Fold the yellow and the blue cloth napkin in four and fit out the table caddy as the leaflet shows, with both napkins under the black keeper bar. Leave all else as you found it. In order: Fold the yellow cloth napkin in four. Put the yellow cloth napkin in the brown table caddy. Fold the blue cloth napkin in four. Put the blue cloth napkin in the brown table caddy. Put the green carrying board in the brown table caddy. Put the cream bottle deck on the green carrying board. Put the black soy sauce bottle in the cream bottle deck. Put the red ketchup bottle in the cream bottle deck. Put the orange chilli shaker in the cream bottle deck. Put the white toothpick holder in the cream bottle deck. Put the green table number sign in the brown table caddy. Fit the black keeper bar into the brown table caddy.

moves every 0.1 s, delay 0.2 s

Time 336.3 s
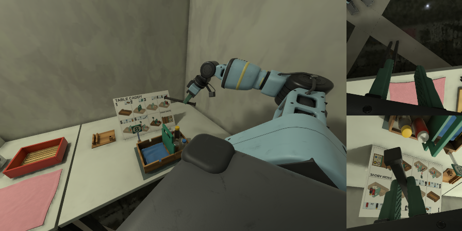C533 R516575402456587524453501412011e597535338 L373590231499600500401499488033e381552156 E450533

B498509493
B499505496
hold
hold
hold
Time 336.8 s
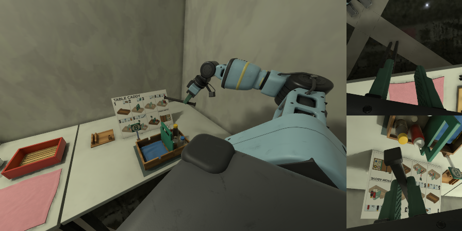C533 R516575402456587524453501412011e597535338 L373590231499600500401499488033e381552156 E450533

hold
hold
R495503495500502500500
R490506491500504500500
R484509486500506500500
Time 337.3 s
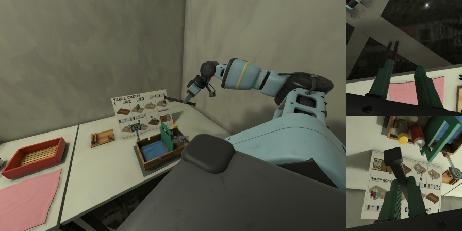C533 R515577401457587525451501413011e597535338 L373590231499600500401499488033e381552156 E450533

R480511481500508500500
R478513479500508500500
R478512480500508501500
R479513480500509501500
R479513480500509500500
